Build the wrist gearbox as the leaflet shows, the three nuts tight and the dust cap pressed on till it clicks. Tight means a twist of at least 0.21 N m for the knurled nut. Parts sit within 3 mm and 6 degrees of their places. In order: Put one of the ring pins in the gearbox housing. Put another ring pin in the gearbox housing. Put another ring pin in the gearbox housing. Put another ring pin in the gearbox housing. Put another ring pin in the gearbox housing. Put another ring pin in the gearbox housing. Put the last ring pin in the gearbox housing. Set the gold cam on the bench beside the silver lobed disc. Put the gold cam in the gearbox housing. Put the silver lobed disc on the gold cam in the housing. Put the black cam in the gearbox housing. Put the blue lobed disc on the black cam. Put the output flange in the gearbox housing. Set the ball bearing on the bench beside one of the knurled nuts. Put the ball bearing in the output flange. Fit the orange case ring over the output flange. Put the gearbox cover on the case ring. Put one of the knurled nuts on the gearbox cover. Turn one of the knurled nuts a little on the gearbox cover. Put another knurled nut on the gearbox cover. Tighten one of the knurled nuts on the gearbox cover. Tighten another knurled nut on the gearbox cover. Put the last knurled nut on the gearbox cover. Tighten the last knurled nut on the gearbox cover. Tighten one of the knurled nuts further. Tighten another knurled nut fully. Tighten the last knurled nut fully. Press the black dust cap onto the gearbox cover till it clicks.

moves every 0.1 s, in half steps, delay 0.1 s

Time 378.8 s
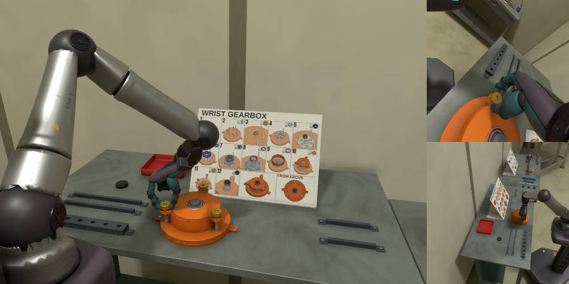C521 R464626452500600500410500543021t514528624i524565625m506565624r490540561l479540555e423518431

R499498498500646500500l500500498
R499498498500646500500r500501497l500500498
R501498497500634500500t502510498i499495499m500496499r500500499l500500499e420462444
R501498497502612499500t500501500i500501500m500501500r500500501l500500501
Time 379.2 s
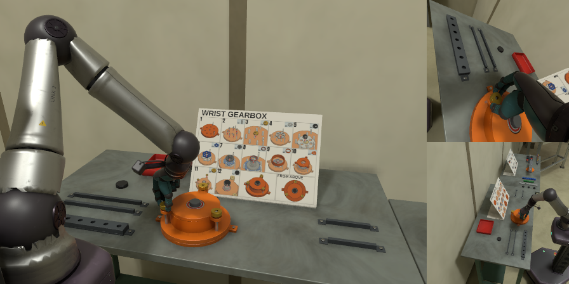C521 R464626452500600500461500592021t514528624i524564625m507564624r490540559l479540553e416513425

R500498496t500498500i500503500m500502500
R500498496502510499500t501497500i500504500m500504500
R501498497500452500500r500500501
R502498499500404500500e562526544
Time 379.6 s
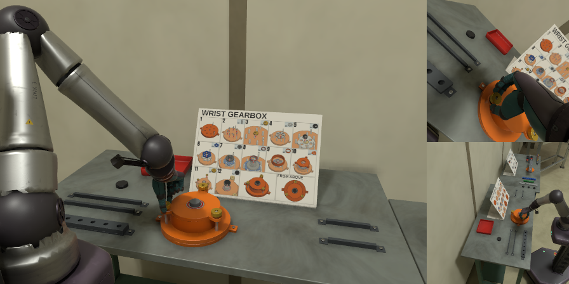C521 R464626452500600500503500600028t514525624i524568625m507568625r490540560l478540554e409509420

R502500499500374500500r500500502l500500502
R500500496500360500500m500501500r500500503
R502500495501354502500r500500502
R501500493499354503500r500500502l501500502
